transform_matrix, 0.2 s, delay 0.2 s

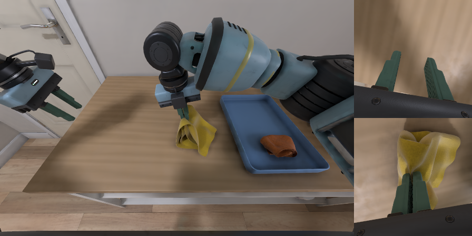R 500 -25 863, 0 -23 -97, 3 -97 23, 3. L 491 318 892, 13 -26 -96, -99 0 -14, 36. Base. Head 0 49. Camera 239 0 1148, 66 0 -75, 0 -100 0
right matrix: 1.000 0.031 0.005 0.500 0.031 -0.973 -0.230 -0.025 -0.002 0.230 -0.973 0.863; gripper: 0.003
left matrix: -0.039 -0.990 0.135 0.491 -0.966 0.003 -0.257 0.318 0.254 -0.140 -0.957 0.892; gripper: 0.036
base: 0.000 0.000 0.000
head: 0.000 0.849

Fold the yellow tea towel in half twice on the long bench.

right matrix: 1.000 0.029 0.012 0.499 0.031 -0.960 -0.278 0.003 0.003 0.278 -0.960 0.837; gripper: 0.004
left matrix: -0.039 -0.990 0.135 0.491 -0.967 0.004 -0.255 0.317 0.252 -0.140 -0.957 0.893
head: -0.001 0.848
